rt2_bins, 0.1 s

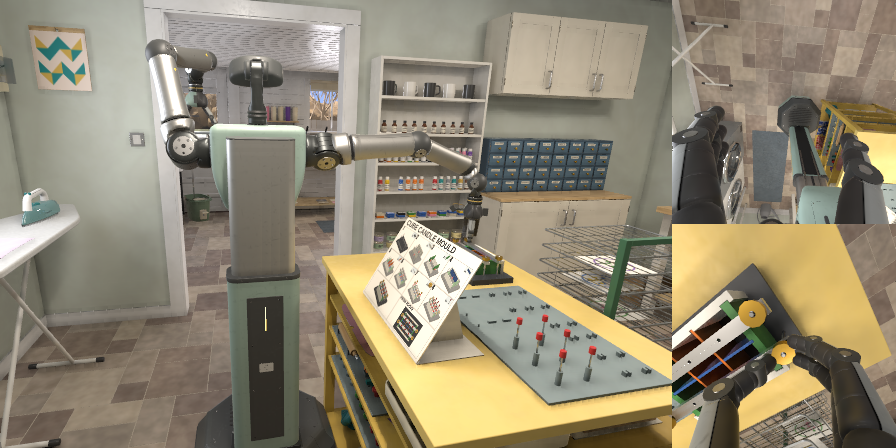R 78 -873 947, 1 1 -100, 85 -52 0, 17, tips 0 -18 144, 23 13 145, 0 17 146, -23 78 145. L 507 225 1360, 0 0 -100, 0 -100 0, 126, tips 0 76 145, 23 -74 147, 0 -74 147, -23 -74 147. Base. Camera -1354 71 1432, 94 -24 -26, -24 -97 3

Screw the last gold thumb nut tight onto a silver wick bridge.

0 127 129 128 128 128 84 251 128 128 128 128 128 128 128 128 128 128 128 128 128 128 128 128 128 128 0 128 128 128 128 128 128 128 128 128 128 128 128 128 128 128
